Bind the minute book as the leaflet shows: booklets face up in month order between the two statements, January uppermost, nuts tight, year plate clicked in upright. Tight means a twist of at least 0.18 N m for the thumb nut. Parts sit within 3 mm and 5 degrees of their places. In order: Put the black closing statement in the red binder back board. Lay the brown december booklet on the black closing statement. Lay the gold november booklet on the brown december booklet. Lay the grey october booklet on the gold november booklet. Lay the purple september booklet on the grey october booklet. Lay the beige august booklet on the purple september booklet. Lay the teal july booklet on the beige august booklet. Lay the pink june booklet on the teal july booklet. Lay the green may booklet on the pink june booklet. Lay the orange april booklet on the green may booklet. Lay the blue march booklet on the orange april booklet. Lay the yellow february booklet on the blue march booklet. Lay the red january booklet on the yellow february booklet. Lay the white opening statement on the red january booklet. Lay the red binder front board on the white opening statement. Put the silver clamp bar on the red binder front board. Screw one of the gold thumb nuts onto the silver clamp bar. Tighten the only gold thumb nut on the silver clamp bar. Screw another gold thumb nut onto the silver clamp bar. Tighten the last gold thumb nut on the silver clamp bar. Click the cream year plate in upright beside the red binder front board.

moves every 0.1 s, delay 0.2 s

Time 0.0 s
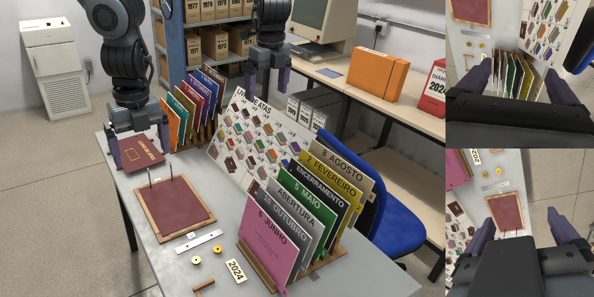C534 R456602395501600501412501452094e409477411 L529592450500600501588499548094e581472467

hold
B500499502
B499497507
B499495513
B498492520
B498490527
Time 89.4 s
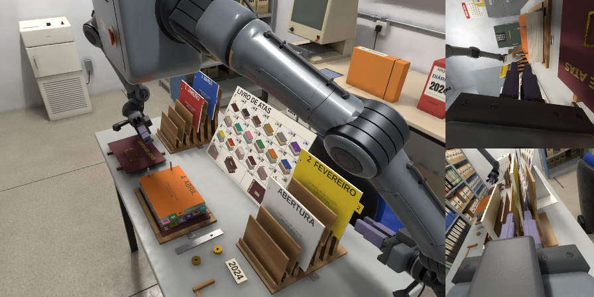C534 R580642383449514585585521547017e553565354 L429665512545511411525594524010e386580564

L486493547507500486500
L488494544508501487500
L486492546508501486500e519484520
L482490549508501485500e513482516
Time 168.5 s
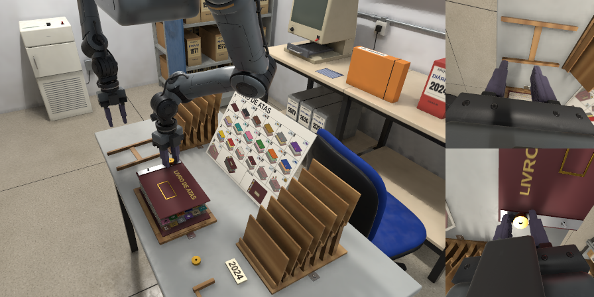C534 R456668476501600502437502423033e519573441 L402654519507599488588499548041e378524572

hold
hold
hold
hold
R500500501500525500500
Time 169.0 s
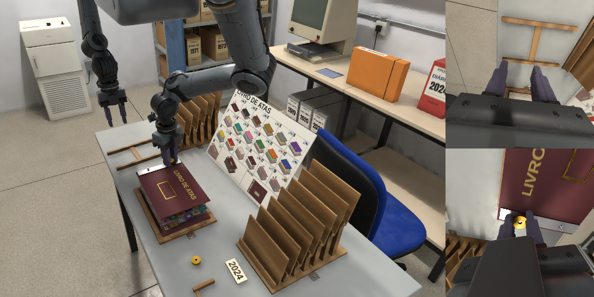C534 R455668476500600501440501420023e519572442 L402654519507599488588499548041e378524572

R500500501500550500500
R500499501500559500500e490519463
R500499501500559500500
R500500502500559500500
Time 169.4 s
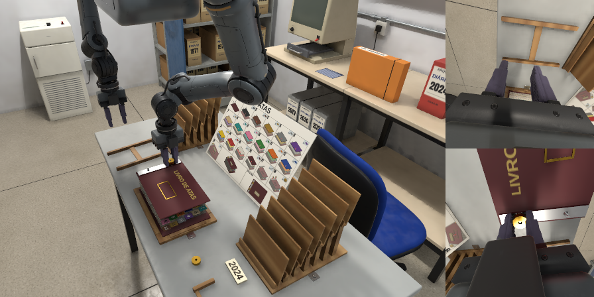C534 R455668476501600501410501457023e518576436 L402654519507599488588499548041e378524572

R500500502500559500500
R500500501500558500500e483511464
R501500501500558500500
R501500501500558500500
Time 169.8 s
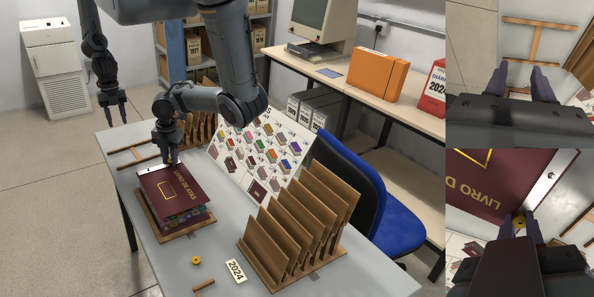C534 R455668476501600500410501544023e511582421 L402654519507599488588499548041e378524572

R500500501500558500500
R501500501500558500500
R501500500500558500500
R501500500500559500500
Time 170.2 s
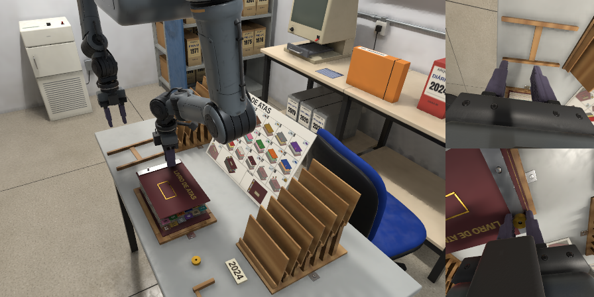C534 R455668476501600499478501598023e504585408 L402654519507599488588499548041e378524572

R501500500500558500500
R501500500500558500500
R500500500500558500500
R500500500500558500500
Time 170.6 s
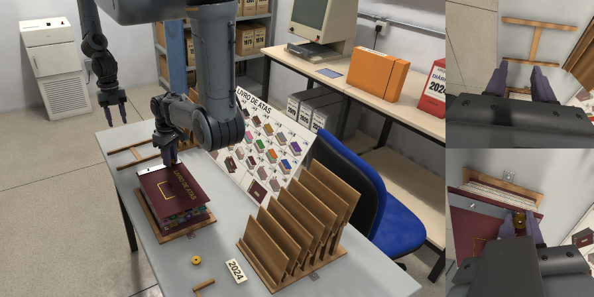C534 R455668476500600499563501578023e498586401 L402654519507599488588499548041e378524572

R500500500500558500500
R500500500500559500500
R500500499500558500500
R500500499500558500500
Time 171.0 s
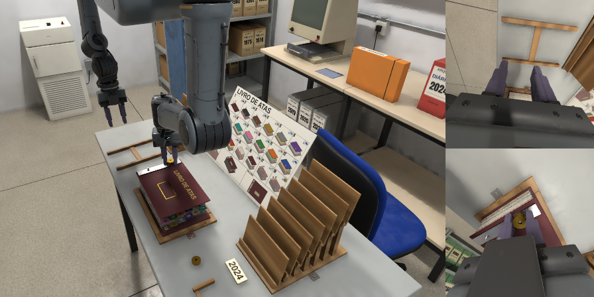C534 R455668476499600499600501500023e490586397 L402654519507599488588499548041e378524572

R500500499500558500500
R500500499500558500500
R500500500500558500500
R500500500500558500500
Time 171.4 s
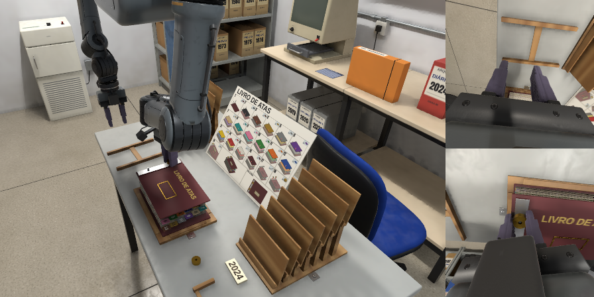C534 R455668476499600500562501422023e480585397 L402654519507599488588499548041e378524572

R500500500500559500500
R500500500500559500500
R500500500500558500500e461484508
R500500500500558500500e479490504
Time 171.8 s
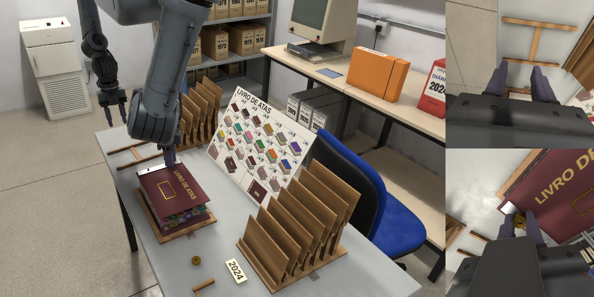C534 R455668476500600501477501403023e464581399 L402654519507599488588499548041e378524572

R500501499500558500500e494497501
R500501500500557500500e500500499
R500500500500555500500e499499500
R500501500500550500500e500500500
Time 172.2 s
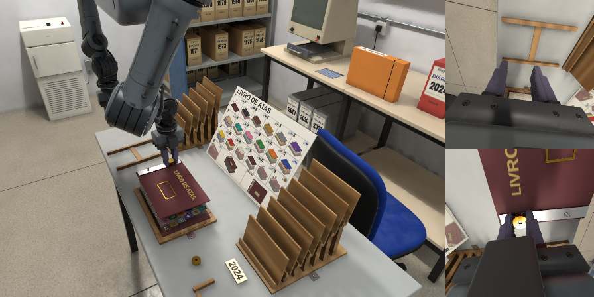C534 R455668476501600501410501456023e453577402 L402654519507599488588499548041e378524572

R500501501500545500500e499500500
R500500501500537500500e499500500
R500500501500528500500e500500500
R500500501500516500500
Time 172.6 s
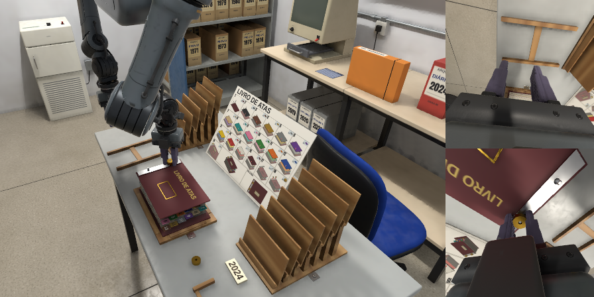C534 R455668476501600500403501526023e453577402 L402654519507599488588499548041e378524572

hold
hold
R500500501501502500514
R500500501501502500513
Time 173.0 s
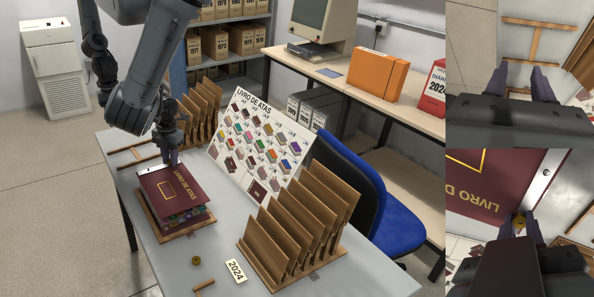C534 R455668476501600500410501543023e453577402 L402654519507599488588499548041e378524572

R500500501500501500500
hold
hold
hold
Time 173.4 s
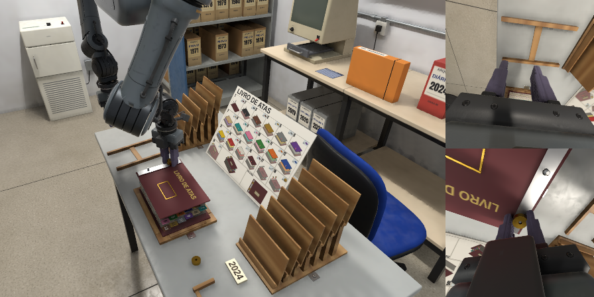C534 R455668476501600500410501544033e453576402 L402654519507599488588499548041e378524572

R500499500
R500492499
R501484496500498500500e505502493
R505485485500489500500e514506481
R510490473500477500500e523508469
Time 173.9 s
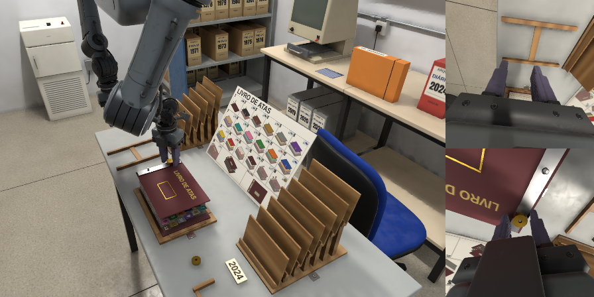C534 R456666476501600500411501545036e453576402 L402654519507599488588499548041e378524572

R512496465500462500500e534509462
R512499464500451500500e543507460
R513502464500447500500e546504460
R513502463500446500504e545499461
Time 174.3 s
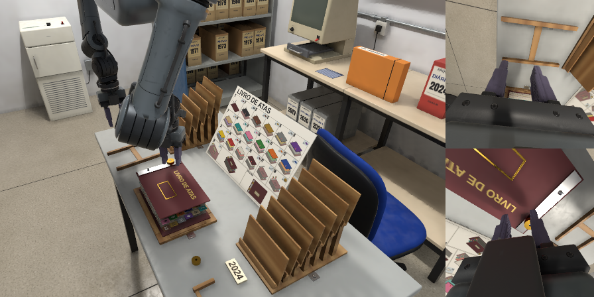C534 R459661466501600501401501512036e462579389 L402654519507599488588499548041e378524572

R511501462500446500500e544494462
R511499462500447500500
R512498463500447500500
R512498464500447500500
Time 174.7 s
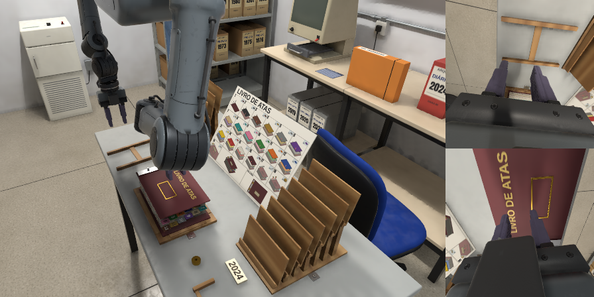C534 R464662450500600501424501436036e482579372 L402654519507599488588499548041e378524572

R512500464500447500500e540481472
R512501463500447501500e540480476
R512501463499447501500e539479480
R511501464499447500500
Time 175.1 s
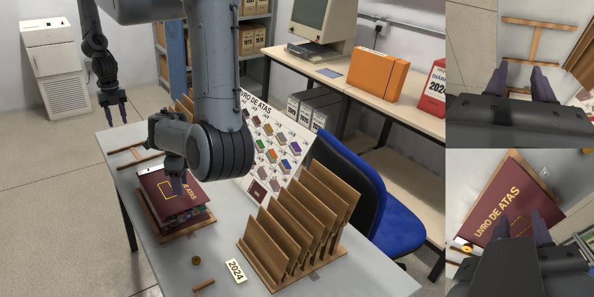C534 R469661434500600501495501400040e500573359 L402654519507599488588499548041e378524572

R511502465500447500500
R511504464500447501500
R511508463500447501500
R512512465500447500500e529485502
